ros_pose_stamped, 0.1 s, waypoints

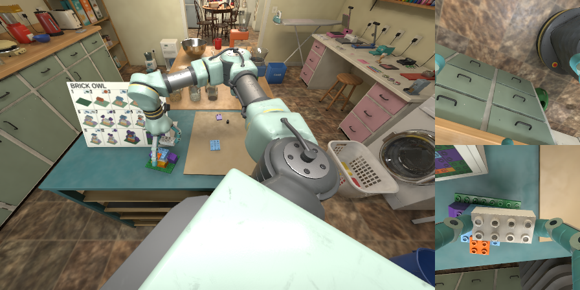R 470 -255 977, 0 -1 -100, -100 3 0, 115, tips 0 -48 145, 32 19 146, -96 56 128. L 359 429 1095, 0 0 -100, 0 -100 0, 142, tips 0 82 147, 71 -41 147, -71 -41 147. Base. Head -54 50. Camera 71 -61 1434, 38 -52 -77, -81 -59 0
right_pose: {position: {x: 0.4701, y: -0.2549, z: 0.9765}, orientation: {x: 0.697, y: -0.717, z: 0.003, w: 0.002}}
right_gripper: {position: 0.1149}
right_thumb: {thumb_x: 0.0000, thumb_y: -0.0480, thumb_z: 0.1446}
right_index: {index_x: 0.0316, index_y: 0.0193, index_z: 0.1463}
right_middle: {middle_x: -0.0964, middle_y: 0.0558, middle_z: 0.1277}
left_pose: {position: {x: 0.3588, y: 0.4286, z: 1.0948}, orientation: {x: 1.000, y: 0.000, z: -0.001, w: 0.000}}
left_gripper: {position: 0.1421}
left_thumb: {thumb_x: 0.0000, thumb_y: 0.0820, thumb_z: 0.1466}
left_index: {index_x: 0.0711, index_y: -0.0411, index_z: 0.1465}
left_middle: {middle_x: -0.0711, middle_y: -0.0410, middle_z: 0.1465}
base: {forward: 0.0000, left: 0.0000, turn_left: 0.000}
head: {pan: -0.941, tilt: 0.873}

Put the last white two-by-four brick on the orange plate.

right_pose: {position: {x: 0.4902, y: -0.2180, z: 0.9625}, orientation: {x: 0.678, y: -0.735, z: 0.003, w: -0.001}}
right_gripper: {position: 0.1001}
right_thumb: {thumb_x: 0.0000, thumb_y: -0.0383, thumb_z: 0.1434}
right_index: {index_x: 0.0246, index_y: 0.0085, index_z: 0.1432}
right_middle: {middle_x: -0.0972, middle_y: 0.0563, middle_z: 0.1270}
head: {pan: -0.937, tilt: 0.873}
